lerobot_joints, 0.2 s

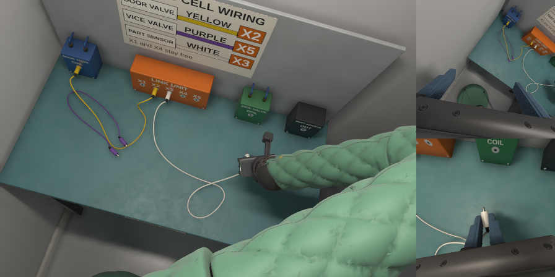R joints 16 109 -87 123 -17 -25 125, 285 -716 114, 43 -15 -89, -34 -94 0, 13. L joints 170 -5 -146 145 30 -2 -16, 466 -29 528, 36 -24 -90, -36 -93 11, 110. Torso joints 935. Camera 132 -349 1106, 25 -27 -93, -49 -87 12
{"right_j1.pos": 15.6, "right_j2.pos": 109.0, "right_j3.pos": -86.6, "right_j4.pos": 123.4, "right_j5.pos": -16.6, "right_j6.pos": -24.5, "right_j7.pos": 125.2, "right_grip.pos": 11, "left_j1.pos": 169.9, "left_j2.pos": -5.2, "left_j3.pos": -146.1, "left_j4.pos": 144.5, "left_j5.pos": 30.3, "left_j6.pos": -2.1, "left_j7.pos": -16.4, "left_grip.pos": 100, "t1.pos": 934.6}

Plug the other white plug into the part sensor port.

{"right_j1.pos": 18.5, "right_j2.pos": 110.2, "right_j3.pos": -90.7, "right_j4.pos": 119.7, "right_j5.pos": -16.0, "right_j6.pos": -22.9, "right_j7.pos": 130.9, "right_grip.pos": 0, "left_j1.pos": 169.8, "left_j2.pos": -5.2, "left_j3.pos": -146.1, "left_j4.pos": 144.5, "left_j5.pos": 30.3, "left_j6.pos": -2.1, "left_j7.pos": -16.4, "left_grip.pos": 100, "t1.pos": 934.6}
